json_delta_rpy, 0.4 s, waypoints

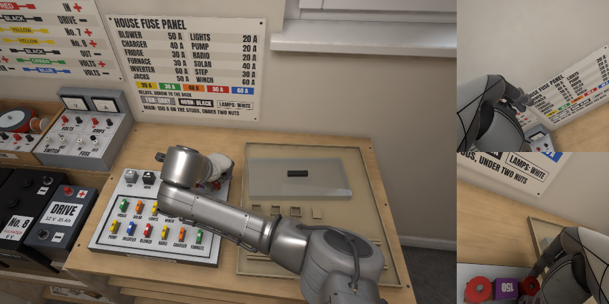R 695 -121 61, 0 1 -100, 79 -62 -1, 11, tips 15 31 133, 17 71 136, 7 47 73, -11 43 65. L 689 71 619, 0 0 -100, -100 0 0, 104, tips 9 10 133, 25 -112 135, 7 -113 135, -11 -113 131. Base. Camera 257 -187 711, 65 4 -76, 2 -100 -3

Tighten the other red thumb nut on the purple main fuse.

{"right": {"position": {"x": -0.8, "y": -0.8, "z": -1.7}, "rotation": {"roll": -0.4, "pitch": 0.0, "yaw": 0.2}, "grip": 0.15, "thumb": {"thumb_x": -1.1, "thumb_y": -2.9, "thumb_z": 0.6}, "index": {"index_x": 0.3, "index_y": 2.5, "index_z": 0.1}, "middle": {"middle_x": 0.0, "middle_y": 0.1, "middle_z": 0.3}, "ring": {"ring_x": 0.0, "ring_y": 0.0, "ring_z": 0.3}}, "left": {"position": {"x": -0.3, "y": -1.0, "z": 0.3}}}
